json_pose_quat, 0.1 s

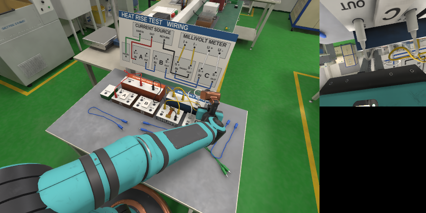R 614 -309 895, 91 -4 -41, 5 100 0, 11. Camera 67 -167 1484, 64 13 -76, 21 -98 2
{"arm": {"position": [0.614, -0.309, 0.895], "rotation": [0.545, 0.020, 0.838, -0.012], "gripper": 0.011}}

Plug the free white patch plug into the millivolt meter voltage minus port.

{"arm": {"position": [0.614, -0.309, 0.894], "gripper": 0.026}}
